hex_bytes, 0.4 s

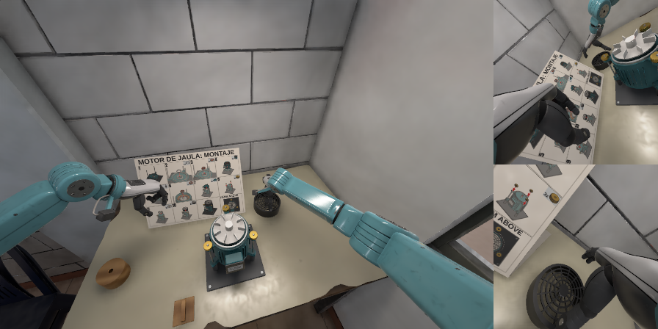R 94 581 490, 0 100 0, -4 0 100, 96, tips 15 -33 109, 21 127 109, 4 128 111. L -289 441 322, -1 100 0, -56 -1 -83, 20, tips 15 -23 124, 15 -71 126, 6 -44 74. Base. Camera 1429, 0 63 78, 100 0 0

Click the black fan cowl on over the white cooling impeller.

8018099B08008008000007FE7E87F97FF80C7FF8017FE80B800800800800800800CB5800800800800800800800800800800800800
